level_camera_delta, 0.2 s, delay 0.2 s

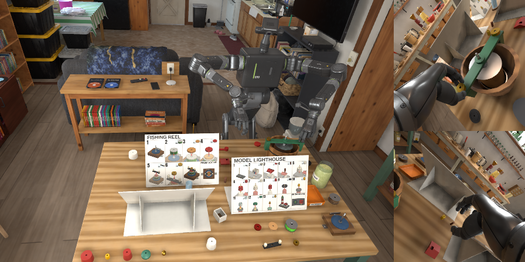R 311 879 1246, 3 99 -14, 24 -14 -96, 41, tips 15 19 124, 24 75 125, 6 75 125, -10 40 66, -21 40 59. L 702 953 1295, 0 100 -1, 47 1 88, 19, tips 15 -30 124, 24 -64 125, 6 -65 126, -10 -41 57, -22 -41 51. Base. Camera 1161, 3 58 81, 100 -6 0

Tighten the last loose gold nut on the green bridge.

R501499501500500500501t500500500i500500500m500500500r500500500l500500500 L502500498500556501485t499492498i499506498m500508497r499499499l500500500 B500500500
